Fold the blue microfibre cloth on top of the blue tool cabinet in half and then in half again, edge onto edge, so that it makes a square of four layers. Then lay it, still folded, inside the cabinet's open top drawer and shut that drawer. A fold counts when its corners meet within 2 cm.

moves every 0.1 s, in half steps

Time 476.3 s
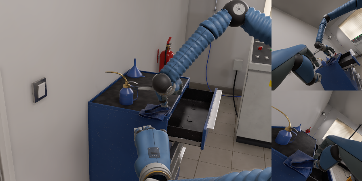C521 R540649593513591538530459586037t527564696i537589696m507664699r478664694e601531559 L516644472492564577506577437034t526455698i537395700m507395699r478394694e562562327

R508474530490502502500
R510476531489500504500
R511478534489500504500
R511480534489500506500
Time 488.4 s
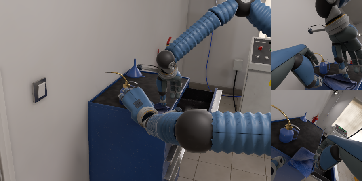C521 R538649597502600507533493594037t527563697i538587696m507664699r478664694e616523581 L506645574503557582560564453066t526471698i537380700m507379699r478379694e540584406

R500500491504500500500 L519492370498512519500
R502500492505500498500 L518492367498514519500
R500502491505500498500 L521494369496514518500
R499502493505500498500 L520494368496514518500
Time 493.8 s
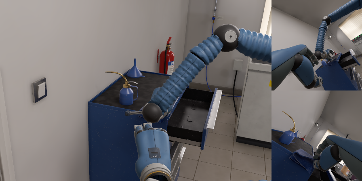C521 R535656585522576561525435572037t527563697i538587696m507664699r478664694e590552539 L516644472492564577506577437066t526471698i537380700m507379699r478379694e564566324

R502502496
hold
hold
hold
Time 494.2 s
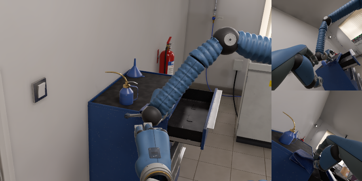C521 R535657585522575563524433570037t527563697i538587696m507664699r478664694e589555537 L516644472492564577506577437066t526471698i537380700m507379699r478379694e564566324

hold
Rt502495501
Rt506496500
Rt505491502i500495498
Rt504491501i500495497
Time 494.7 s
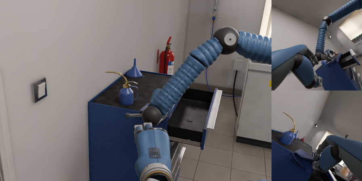C521 R534657585522575563524434571041t530557698i538584695m507664699r478664694e589554537 L516644472492564577506577437066t526471698i537380700m507379699r478379694e564566324

Rt501491501i499495497
Rt500491501i499495498
Rt499491501i500495497
Rt499491501i500495497
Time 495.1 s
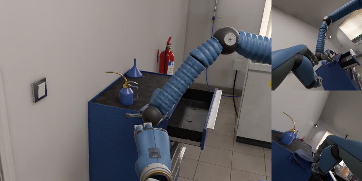C521 R534657585522575563525434571049t531545699i537577691m507664699r478664694e589554537 L516644472492564577506577437066t526471698i537380700m507379699r478379694e564566324

Rt499491500i500495497
Rt499492500i499495497
Rt499492500i500495497
Rt499491500i500496497
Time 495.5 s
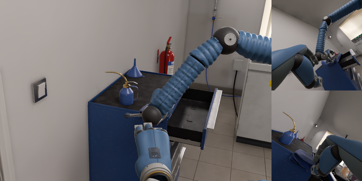C521 R534657585522575563524434571057t530535699i536571687m507664699r478664694e589554537 L516644472492564577506577437066t526471698i537380700m507379699r478379694e564566324

Rt499491500i500497498
Rt499491500
Rt499491499
Rt499492500i500505503m500494501r500502500
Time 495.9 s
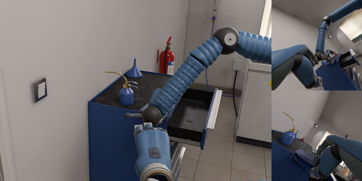C521 R534657585522575563524434571067t528523699i536568685m507664699r478664694e589554537 L516644472492564577506577437066t526471698i537380700m507379699r478379694e564566324

Rt502495501m499494501
Rt503496501i500505503m499494500
Rt503495501i500505503m499494500r500502500
Rt501494500i500505502m500494500
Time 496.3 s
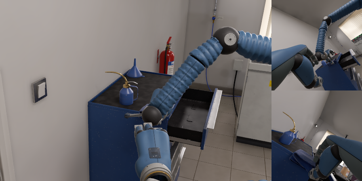C521 R534657585522575563525434571073t530517700i536574689m506656700r478667694e589554537 L516644472492564577506577437066t526471698i537380700m507379699r478379694e564566324

Rt500494500i500505502m500494500
Rt499494500i500505502m500494500r500501500
Ri499505502m500494500
Rt500496500i499505502m500494500
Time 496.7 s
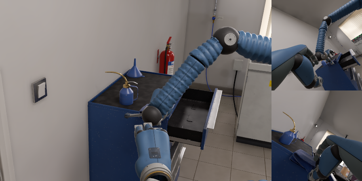C521 R534657585522575563525434571080t530509700i536581692m506648700r478668694e589554537 L516644472492564577506577437066t526471698i537380700m507379699r478379694e564566324

Rt500496500i500505502m500494500
Rt500496500i500505502m500494500
Rt499496500i500505502m500494500
Rt499496500i500505502m501494499
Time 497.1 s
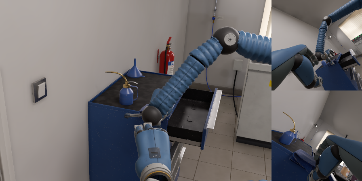C521 R534657585522575563525434571084t529504700i536587694m506640700r478669694e589554537 L516644472492564577506577437066t526471698i537380700m507379699r478379694e564566324

Rt499495500i500506502m501494499
R500498504497500501500t499495500i500506502m500495500
R494496513492500503500t499494499i500505501m500496500
R486494526484500506500t499492498i500505501m500496500
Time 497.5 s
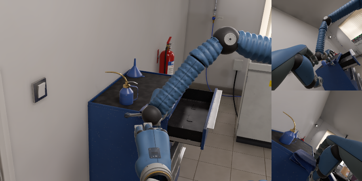C521 R534657585522576562525435572091t528497700i536594697m507634699r478668694e589554538 L516644472492564577506577437066t526471698i537380700m507379699r478379694e564566324

R477494540473500510500t499491498i500505501m500496500
R470492550466500511500t500495499i500505501m500496500
R467494553463500514500t500497499i500505501m500497500
R466494550465500514500t500497499i500505501
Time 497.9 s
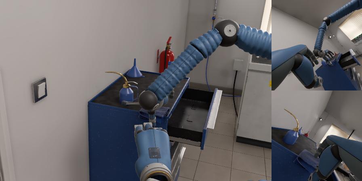C521 R528657592517586547528450582099t527490698i536601698m507629699r478669694e592548549 L516644472492564577506577437066t526471698i537380700m507379699r478379694e564566324

R473498543470500512500i500505501
R482504534478500510500t500500501i500504500
R493512523486500507500i500504500
R500518515t500499500i501505501
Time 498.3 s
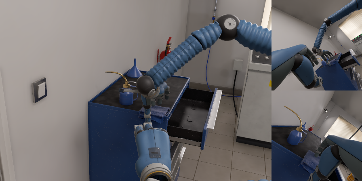C521 R524658598512594533531465588104t527488698i536606698m507628699r478669694e595545559 L516644472492564577506577437066t526471698i537380700m507379699r478379694e564566324

Rt499495499i501505501
Rt499495498i500505500
Rt500497499i500504500
Rt500498499i500505500
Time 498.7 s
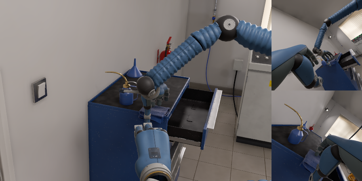C521 R523660598512594532531466588112t526483696i536613699m507628699r478669694e596546560 L516644472492564577506577437066t526471698i537380700m507379699r478379694e564566324

Rt501499500i500505501
Rt500499500i500505501
Rt500501500i500505500
Rt500501500
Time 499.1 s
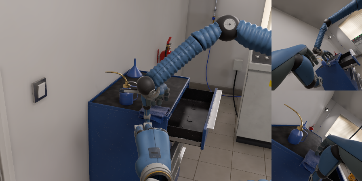C521 R524660598511594533531465588116t527482696i537619700m507628699r478669694e596546560 L516644472492564577506577437066t526471698i537380700m507379699r478379694e564566324

Ri500504500
Rt502499500i500505500
Rt500501500i500505500
R504500502t499501500i500504500
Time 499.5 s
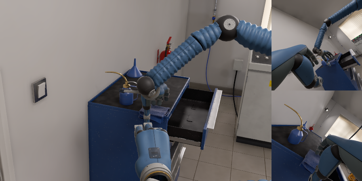C521 R524660598511594533531465588118t528483696i537625700m507628699r478669694e595546560 L516644472492564577506577437066t526471698i537380700m507379699r478379694e564566324

R504504502t499500500i500503500
R504508502t500502501
R504510502500498500500t500501501
R504510502t500499500
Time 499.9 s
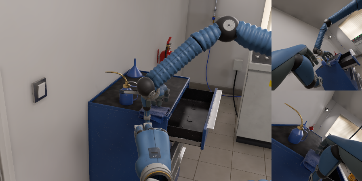C521 R524662598512594533531465588118t527484697i537628700m507628699r478669694e595547560 L516644472492564577506577437066t526471698i537380700m507379699r478379694e564566324

R504510502
R505508504
R506506507
R507502510
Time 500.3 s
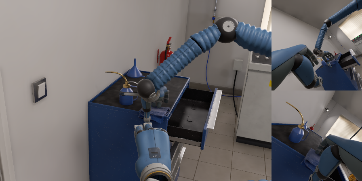C521 R524664599511594533531465589120t527482696i537628700m507628699r478669694e595548560 L516644472492564577506577437066t526471698i537380700m507379699r478379694e564566324

R506500511
R507498512
R507496512
R507494510
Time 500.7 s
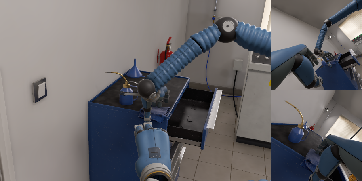C521 R524664601511594533531465589120t527482696i537628700m507628699r478669694e595548561 L516644472492564577506577437066t526471698i537380700m507379699r478379694e564566324

R506488507
R505482504
R505476503
R504478502
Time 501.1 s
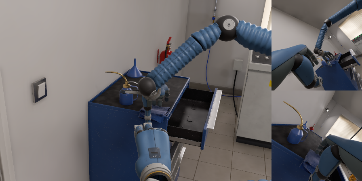C521 R525662601511594533530465589120t527482696i537628700m507628699r478669694e596546562 L516644472492564577506577437066t526471698i537380700m507379699r478379694e564566324

R504484502
R504492502498500499500
hold
hold
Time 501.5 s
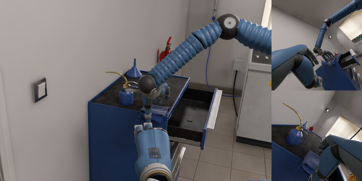C521 R525660602511594532530466589120t527482696i537628700m507628699r478669694e597545562 L516644472492564577506577437066t526471698i537380700m507379699r478379694e564566324

R503500493
R502504486
R502508481
R501510487
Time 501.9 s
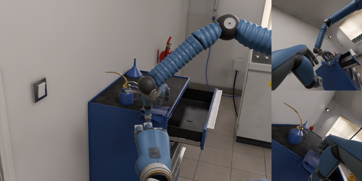C521 R525661599512594532530466589120t527482696i537628700m507628699r478669694e596545561 L516644472492564577506577437066t526471698i537380700m507379699r478379694e564566324

R501510494
R503510499
R504508502499500502500
R505508503
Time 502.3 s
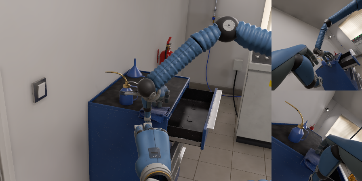C521 R524663599512594532530466589120t527482696i537628700m507628699r478669694e595547561 L516644472492564577506577437066t526471698i537380700m507379699r478379694e564566324

R505504504
R506502507
R507498510
R507498512
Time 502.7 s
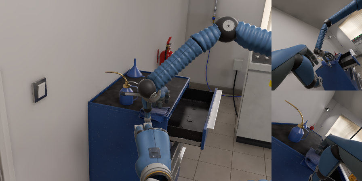C521 R525664599511594532531466589120t527482696i537628700m507628699r478669694e595547561 L516644472492564577506577437066t526471698i537380700m507379699r478379694e564566324

R507498512
R507496510
R507496510
R507494510
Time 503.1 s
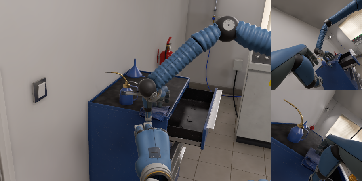C521 R525664601511594532531466589120t527482696i537628700m507628699r478669694e596547562 L516644472492564577506577437066t526471698i537380700m507379699r478379694e564566324

R506488507e495508491
R505482504
R504478502
R504478502
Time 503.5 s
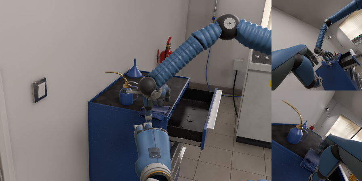C521 R525662602511594532531466589120t527482696i537628700m507628699r478669694e597545562 L516644472492564577506577437066t526471698i537380700m507379699r478379694e564566324

hold
hold
hold
R505490485504498500500
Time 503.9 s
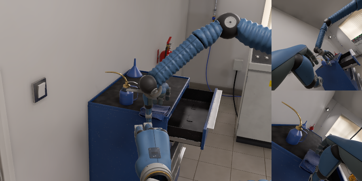C521 R526661602511594532531466589120t527482696i537628700m507628699r478669694e597544562 L516644472492564577506577437066t526471698i537380700m507379699r478379694e564566324

R508482464510494498500
R515476439515488496500
R526478426520482496500
R540492433520480494500
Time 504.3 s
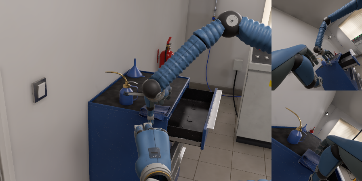C521 R527658594510591540524459588120t527482696i537628700m507628699r478669694e596540555 L516644472492564577506577437066t526471698i537380700m507379699r478379694e564566324

R553510448522480495500
R560522466520480494500
R562530476520482496500
R554526483515484496500
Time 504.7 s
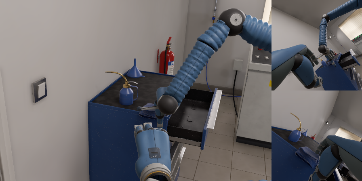C521 R536660586506585553512447584120t527482696i537628700m507628699r478669694e595538546 L516644472492564577506577437066t526471698i537380700m507379699r478379694e564566324

R542520486512490497500 L504496502500500500500
R525508494506494496500
hold
hold
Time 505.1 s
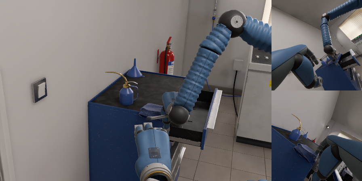C521 R541663585503581558506442581120t527482696i537628700m507628699r478669694e594539543 L516644472492564577506577437066t526471698i537380700m507379699r478379694e564566324

R504498502
hold
hold
hold
Rt496501500i501497501m500506501
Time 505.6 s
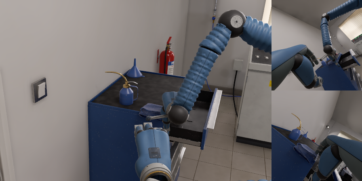C521 R541663585504582557506442582120t527482696i537628700m507628699r478669694e594539543 L516644472492564577506577437066t526471698i537380700m507379699r478379694e564566324

Rt496514503
Rt495512503i501497501m501506501
Rt495512503i500495500m501506501
Rt495512502i500495500m500506501
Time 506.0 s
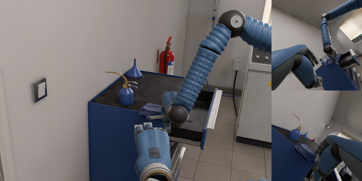C521 R541663585504582557506442582108t520496699i538622701m508637701r478669694e594539543 L516644472492564577506577437066t526471698i537380700m507379699r478379694e564566324

Rt496514502i500495499m500506500
Rt499514502i500495499m500506500
Rt501512502i500496500m500506501
Rt502511501m500506500
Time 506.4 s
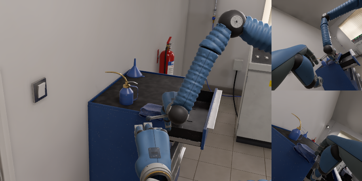C521 R541663585504582557506442582092t518513702i538617700m508645702r478669694e594539543 L516644472492564577506577437066t526471698i537380700m507379699r478379694e564566324

Rt502512501i500497500m500506500
Rt502512501i500496500m500506500
Rt501510501i500496500m500506500
Rt501510501i499496500m500506500
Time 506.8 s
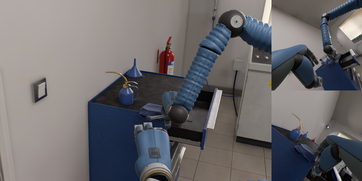C521 R541663585504582557506442582079t520527703i538612700m508653702r478669694e594539543 L516644472492564577506577437066t526471698i537380700m507379699r478379694e564566324

Rt501509500i499495500m500506500
Rt501504500m500506500
R501496503m500506500
R502496505t500501500i500499499m500506499
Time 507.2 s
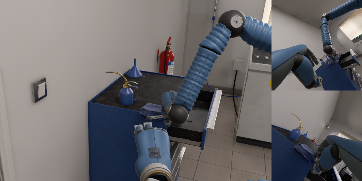C521 R541663585504582557506442582075t521533703i537608700m507660702r478669694e594539543 L516644472492564577506577437066t526471698i537380700m507379699r478379694e564566324

R501496507m500505499
R500496509m500504499
R500496509m500504499
R500496509m500504499
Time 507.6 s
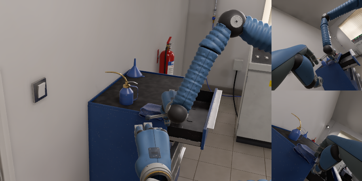C521 R541663586504582557506443582076t521535703i537607699m507666700r478669694e595539544 L516644472492564577506577437066t526471698i537380700m507379699r478379694e564566324

R501496507
R501494507
hold
R503496504
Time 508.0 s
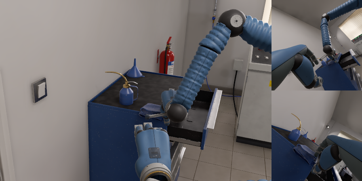C521 R541662587504582557506443582077t521535703i537607699m507668700r478669694e595538544 L516644472492564577506577437066t526471698i537380700m507379699r478379694e564566324

hold
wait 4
Rt507497500
Rt504498500
Rt499502500
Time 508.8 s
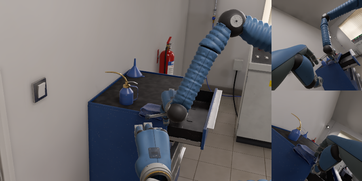C521 R541662587504582557506442582079t526533703i537607699m507668700r478669694e595538544 L516644472492564577506577437066t526471698i537380700m507379699r478379694e564566324

Rt496506499
Rt497505500
Rt499502500
Rt500501500
Rt500498500
hold
Rt500499500
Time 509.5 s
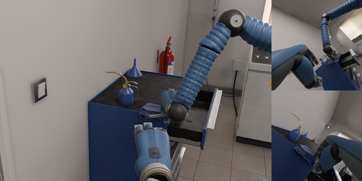C521 R541662587504582557506442582075t522537703i537607699m507668700r478669694e595538544 L516644472492564577506577437066t526471698i537380700m507379699r478379694e564566324

hold
hold
R503496504t504459495i500499500m500492500r500491500
R504494506t504463495m500488500r500488500
R503492508t503473495m500488500r500488500
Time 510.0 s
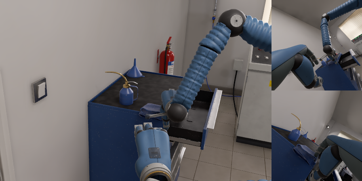C521 R541662587504582557506443582103t526504699i537607699m507658700r478658694e595538544 L516644472492564577506577437066t526471698i537380700m507379699r478379694e564566324

R503492508t501498497m500488500r500488500
Rt501507499m500488500r500488500
Rt500511500m500488500r500488500
Rt500513500m500488500r500488500
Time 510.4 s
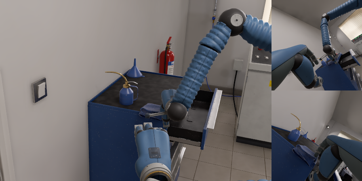C521 R541661588504582557506443582088t526511698i537607699m507643700r478643694e595538545 L516644472492564577506577437066t526471698i537380700m507379699r478379694e564566324

Rt500512500m500488500r500488500
Rt500511500m500488500r500488500
Rt500511500m500488500r500488500
Rt500511500m500488500r500488500
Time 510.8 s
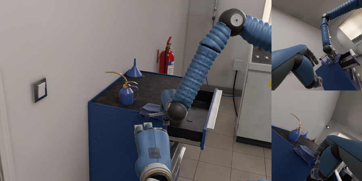C521 R541661588504582557506443582065t527526698i537607699m508627700r478627694e595538545 L516644472492564577506577437066t526471698i537380700m507379699r478379694e564566324

Rt500510500m500488500r500488500
Rt500510500m499488500r500488500
Rt500510500m499488500r500488500
Rt500499500m500499500r500490500
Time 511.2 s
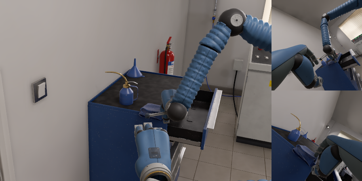C521 R541661588504582557506443582045t527538698i537607699m507612700r478611694e595538545 L516644472492564577506577437066t526471698i537380700m507379699r478379694e564566324

Rt500502499i500498500m500500499
Rt500502500i500500501m500496500r500498500
Rt500504500i500501500m500495500
Rt500504500m500496500
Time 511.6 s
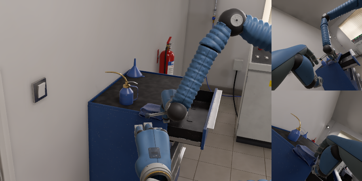C521 R541661588504582557506442582043t527540698i537607700m507609700r478608694e595538545 L516644472492564577506577437066t526471698i537380700m507379699r478379694e564566324

Rt500505500m500497500
Rt498502501
Rt498502501
Rt499503501
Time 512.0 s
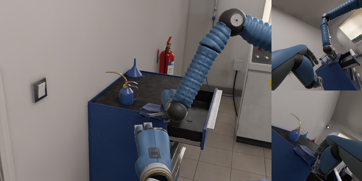C521 R541661588504582557506442582038t525543699i537607699m507607700r478608694e595538545 L516644472492564577506577437066t526471698i537380700m507379699r478379694e564566324

Rt500504500
Rt501505500
Rt501505500
Rt501505500
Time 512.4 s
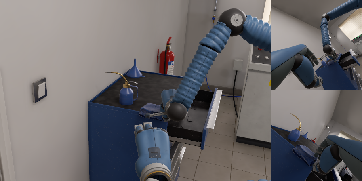C521 R541661588504582557506442582032t526549699i537607699m507607700r478608694e595538545 L516644472492564577506577437066t526471698i537380700m507379699r478379694e564566324

Rt501506500
Rt501506499
Rt501507499
Rt501507499
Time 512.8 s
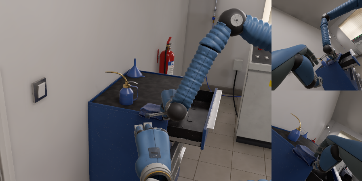C521 R541661588504582557506442582025t527557698i537607699m507607700r478608694e595538545 L516644472492564577506577437066t526471698i537380700m507379699r478379694e564566324

Rt501506499
Rt501506499
hold
R501496507t500502500
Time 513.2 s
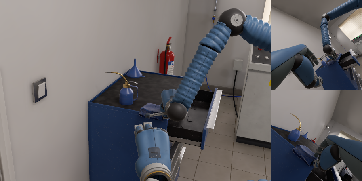C521 R541661588504582557506442582018t529563697i537607699m507607700r478608694e595538545 L516644472492564577506577437066t526471698i537380700m507379699r478379694e564566324

R499494513
R498490514
R499486513
R500484509
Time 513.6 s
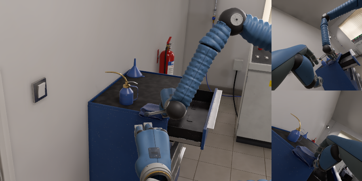C521 R540660590504582557506443582019t528562698i537607699m507607700r478608694e596537546 L516644472492564577506577437066t526471698i537380700m507379699r478379694e564566324

R500482509t499502499
R500482509t500501500
R500482509
R502482510
